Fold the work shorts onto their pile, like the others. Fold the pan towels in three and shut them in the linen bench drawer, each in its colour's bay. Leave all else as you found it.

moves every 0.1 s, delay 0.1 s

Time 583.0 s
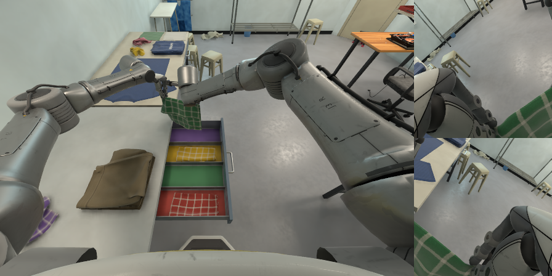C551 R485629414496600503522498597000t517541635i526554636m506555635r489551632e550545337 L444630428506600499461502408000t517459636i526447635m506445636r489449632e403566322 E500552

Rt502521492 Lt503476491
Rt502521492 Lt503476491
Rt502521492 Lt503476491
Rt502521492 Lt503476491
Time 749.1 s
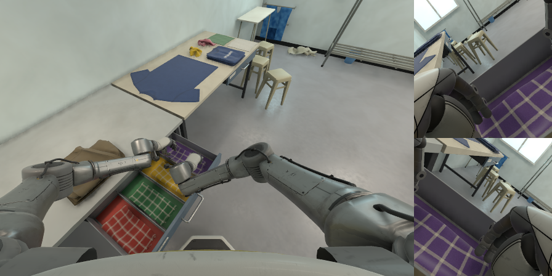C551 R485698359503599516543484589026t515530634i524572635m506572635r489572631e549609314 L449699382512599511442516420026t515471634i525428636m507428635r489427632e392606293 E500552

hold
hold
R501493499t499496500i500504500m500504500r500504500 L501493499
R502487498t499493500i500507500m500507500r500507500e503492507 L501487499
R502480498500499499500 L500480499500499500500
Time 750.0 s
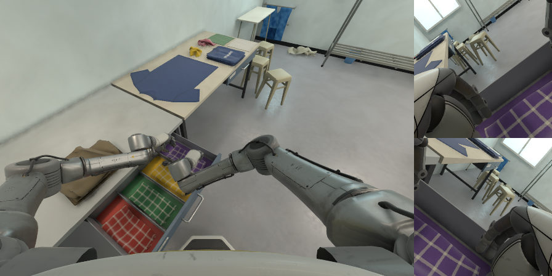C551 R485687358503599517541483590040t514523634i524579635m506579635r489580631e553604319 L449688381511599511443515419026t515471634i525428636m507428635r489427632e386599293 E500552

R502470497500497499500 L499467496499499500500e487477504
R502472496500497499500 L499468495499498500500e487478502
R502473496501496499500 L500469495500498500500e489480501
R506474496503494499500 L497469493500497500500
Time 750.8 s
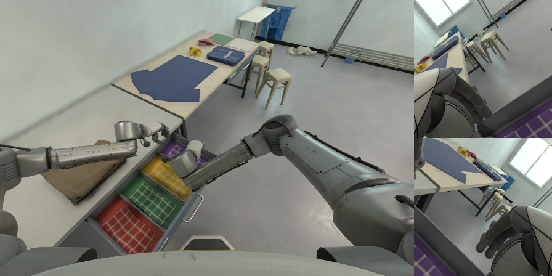C551 R490663356503597523526477594041t514523634i524579635m506579635r489580631e564590328 L445661376510599512450515415026t515471634i525428636m507428635r489427632e372583289 E500552

R532478494505491498500e534480506 L483471482500495499500
R533480493504492498500e535480504 L482473482501495500500
R534482494504492498500e535479502 L482476482501495500500
R535486494504491498500e536481499 L483477482500496500500
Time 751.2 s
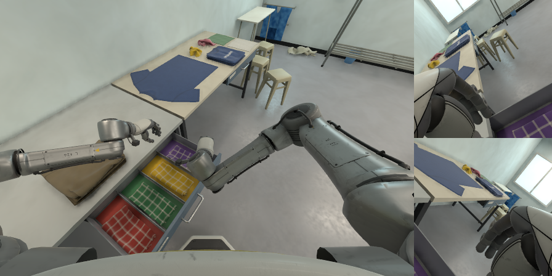C551 R502653354502595531513469594041t514523634i524579635m506579635r489580631e578582331 L438649369510599514457517411026t515471634i525428636m507428635r489427632e364575280 E500552

R536490495504491498500e537481497 L483479482500496500500
R536494496505492499500e535483495 L484481483500495500500
R535497496505493499500e533486493 L484482484500495500500
R534499495504494500500e530489491 L485484485500495500500
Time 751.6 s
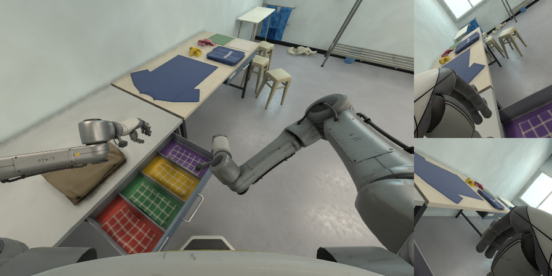C551 R517649353500593537500463593041t514523634i524579635m506579635r489580631e594574330 L430640362509598515464518409026t515471634i525428636m507428635r489427632e358567271 E500552

R533500495504495500500e529492489 L486486486500495501500
R533500495505495500500e534495485 L487487486500495501500
R535500495505495501500e539500478 L487487486500494501500
R536500496505495501500e541501474 L487489485500494501500
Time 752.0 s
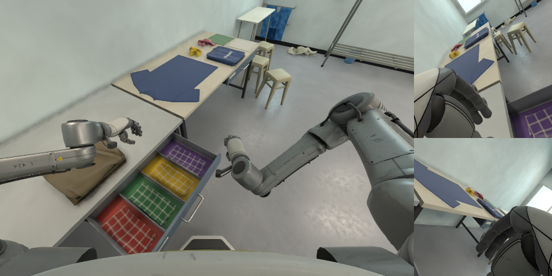C551 R531649352497590543492456590041t514523634i524579635m506579635r489580631e607571325 L423634357507598516471518406026t515471634i525428636m507428635r489427632e355561263 E500552

R537501496505495501500e542501470 L487490486501495501500
R533500496505495501500e536497473 L487492487500496501500
R528500496504496501500e529497476 L489493490500496501500
R521500497503497500500e522499480 L492496493500497501500
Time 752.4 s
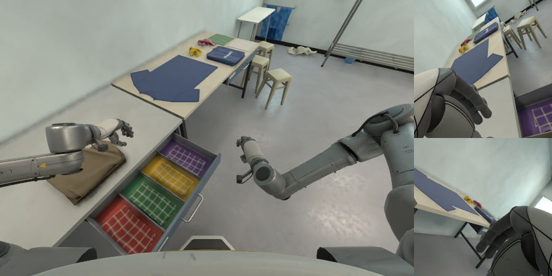C551 R546648351492586550485449585041t514523634i524579635m506579635r489580631e627570312 L416629351504598517479518404026t515471634i525428636m507428635r489427632e352554256 E500552

R515501499502498500500e516501484 L495498495500498501500
R509500499
hold
hold
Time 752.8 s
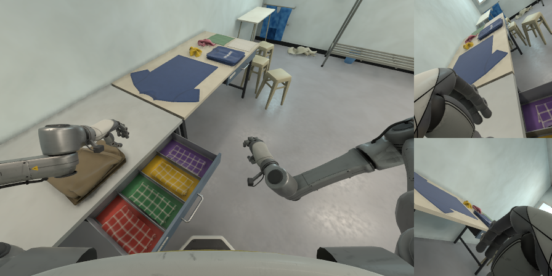C551 R552649351491585552483447583041t514523634i524579635m506579635r489580631e632570308 L415629349503598517481518403026t515471634i525428636m507428635r489427632e352552255 E500552

hold
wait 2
L500499498
hold
L500499499
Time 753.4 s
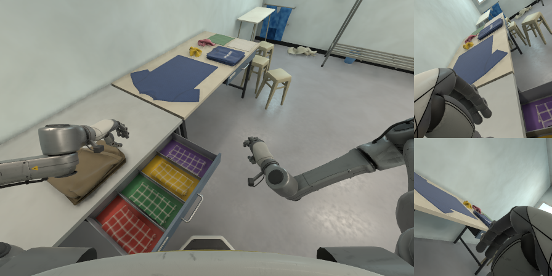C551 R552649351490585552483447583041t514523634i524579635m506579635r489580631e632570307 L414629349503598517481518403026t515471634i525428636m507428635r489427632e352552255 E500552

hold
hold
hold
B499499506
B497498516
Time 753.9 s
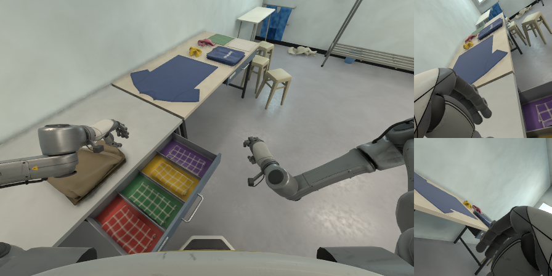C551 R552649351491585552483447583041t514523634i524579635m506579635r489580631e632570307 L414629349503598517481518403026t515470634i525428636m507428635r489427632e352552255 E500552

B495496528
R500499498 B493495539
B491493549
B489492558
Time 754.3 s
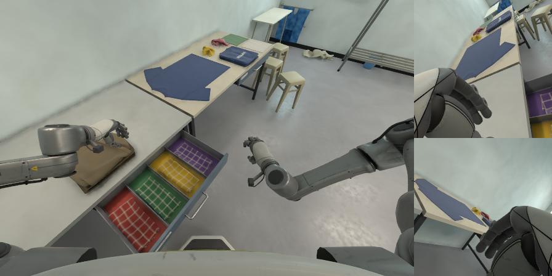C551 R552649350490585552483447583041t514523634i524579635m506579635r489580631e633570305 L414629349503598517481517403026t515470634i525428636m507428635r489427632e352552258 E500552

B488491565
B487490572
B486489577
B485488579
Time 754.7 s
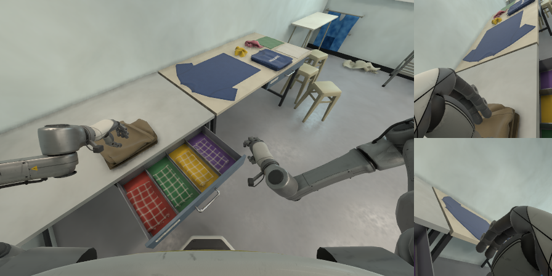C551 R552649351490585552483447583041t514523634i524579635m506579635r489580631e632570307 L414629349503598517481517403026t515471634i525428636m507428635r489427632e352552254 E500552

B485488579
B486489579
B487489576
B487490571
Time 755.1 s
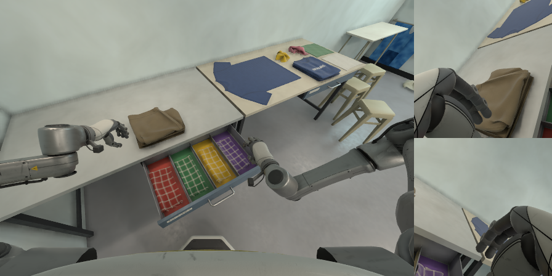C551 R552649351491585552483447583041t514523634i524579635m506579635r489580631e634570305 L414629349503598517481518403026t515471634i525428636m507428635r489427632e352552260 E500552

B488491565
B489492557
B491493548
B493495538
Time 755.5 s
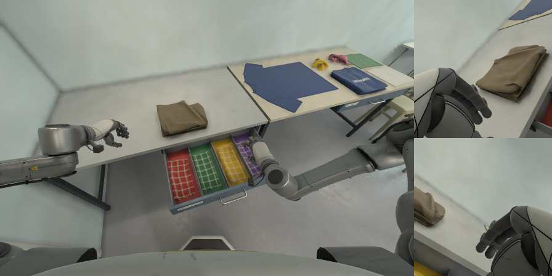C551 R552649351491585552483447583041t514523634i524579635m506579635r489580631e633570306 L414629349503598517481518403026t515471634i525428636m507428635r489427632e352552258 E500552

B495496527
B497498515
hold
hold
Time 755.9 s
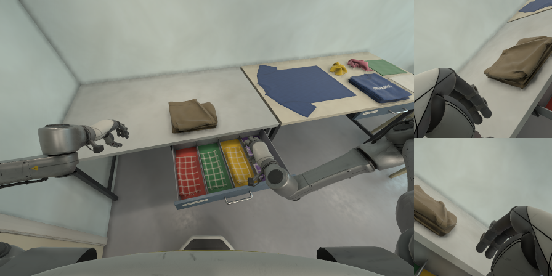C551 R552649351491585552483447583041t514523634i524579635m506579635r489580631e632570308 L414629349503598517481518403026t515471634i525428636m507428635r489427632e352553255 E500552

hold
hold
hold
R501499493501500500500t500502500i500497500m500497500r500497500
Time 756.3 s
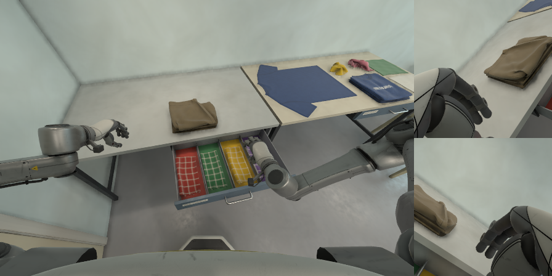C551 R552649351491585552484447583041t514523634i524579635m506579635r489580631e632570307 L414629349503598517481518403026t515471634i525428636m507428635r489427632e352552255 E500552

R501499487t501504500i500495500m500496500r500495500
R500500480502500501500m500496500r500495500
R500500475504499501500t500501500i500499500m501500500e502511494
R500501470504499501500t500507499i500497499m500499500e501514493
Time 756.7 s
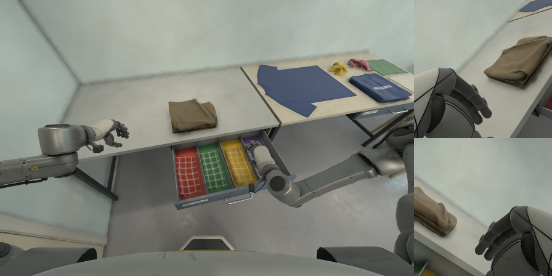C551 R552648343489583555484444581033t515526634i524574635m506576635r489575631e633574305 L414629349503598517481518403026t515471634i525428636m507428635r489427632e352552255 E500552

R501503467504499501500t500501500i500499500m500498500
R501505467504499501500t500503500i500498500m500499500e506524480
R500506468505499501500t500508498i500494499m500497499e505527478
R499507470505500501500t499500500i501500500m500499500e502524484
